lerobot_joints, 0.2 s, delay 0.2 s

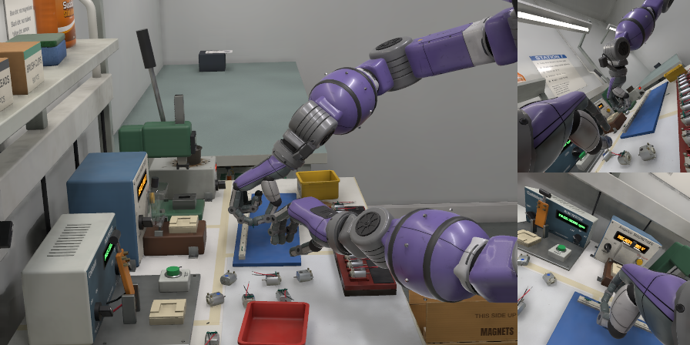R joints 98 44 -92 98 35 -56 80, 591 -138 55, 5 12 -99, 100 -8 4, 0, tips 18 39 107, 19 51 108, 7 44 68, -10 41 60. L joints 56 45 -59 108 -1 -7 45, 514 18 84, 48 -48 -73, -47 57 -68, 10, tips 15 -34 124, 21 -59 126, 4 -59 125, -12 -60 122. Torso joints 404. Base. Camera 492 1248 570, 6 -96 -28, -100 -5 -3
{"right_j1.pos": 97.7, "right_j2.pos": 43.6, "right_j3.pos": -91.8, "right_j4.pos": 98.2, "right_j5.pos": 34.8, "right_j6.pos": -56.1, "right_j7.pos": 80.0, "right_grip.pos": 0, "right_thumb_x.pos": 17.6, "right_thumb_y.pos": 39.5, "right_thumb_z.pos": 106.5, "right_index_x.pos": 19.1, "right_index_y.pos": 51.4, "right_index_z.pos": 108.3, "right_middle_x.pos": 6.8, "right_middle_y.pos": 43.7, "right_middle_z.pos": 68.1, "right_ring_x.pos": -9.8, "right_ring_y.pos": 41.4, "right_ring_z.pos": 60.2, "left_j1.pos": 56.3, "left_j2.pos": 45.1, "left_j3.pos": -59.3, "left_j4.pos": 108.1, "left_j5.pos": -0.8, "left_j6.pos": -7.5, "left_j7.pos": 45.2, "left_grip.pos": 10, "left_thumb_x.pos": 14.7, "left_thumb_y.pos": -34.2, "left_thumb_z.pos": 124.3, "left_index_x.pos": 21.1, "left_index_y.pos": -59.2, "left_index_z.pos": 125.6, "left_middle_x.pos": 4.1, "left_middle_y.pos": -59.2, "left_middle_z.pos": 125.4, "left_ring_x.pos": -12.5, "left_ring_y.pos": -60.1, "left_ring_z.pos": 121.8, "t1.pos": 404.0, "forward.pos": 0.0, "left.pos": 0.0, "turn_left.pos": 0.0}

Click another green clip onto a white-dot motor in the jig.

{"right_j1.pos": 95.3, "right_j2.pos": 42.9, "right_j3.pos": -92.4, "right_j4.pos": 115.0, "right_j5.pos": 27.8, "right_j6.pos": -70.3, "right_j7.pos": 91.4, "right_grip.pos": 0, "right_thumb_x.pos": 17.8, "right_thumb_y.pos": 41.7, "right_thumb_z.pos": 105.0, "right_index_x.pos": 19.8, "right_index_y.pos": 48.7, "right_index_z.pos": 106.8, "right_middle_x.pos": 6.8, "right_middle_y.pos": 43.7, "right_middle_z.pos": 68.4, "right_ring_x.pos": -9.8, "right_ring_y.pos": 40.9, "right_ring_z.pos": 60.5, "left_j1.pos": 56.0, "left_j2.pos": 45.0, "left_j3.pos": -59.2, "left_j4.pos": 107.8, "left_j5.pos": -0.9, "left_j6.pos": -7.3, "left_j7.pos": 45.2, "left_grip.pos": 11, "left_thumb_x.pos": 14.7, "left_thumb_y.pos": -34.0, "left_thumb_z.pos": 124.4, "left_index_x.pos": 21.0, "left_index_y.pos": -59.4, "left_index_z.pos": 125.8, "left_middle_x.pos": 4.1, "left_middle_y.pos": -59.4, "left_middle_z.pos": 125.5, "left_ring_x.pos": -12.5, "left_ring_y.pos": -60.1, "left_ring_z.pos": 121.8, "t1.pos": 405.3, "forward.pos": -0.1, "left.pos": 0.0, "turn_left.pos": 0.0}
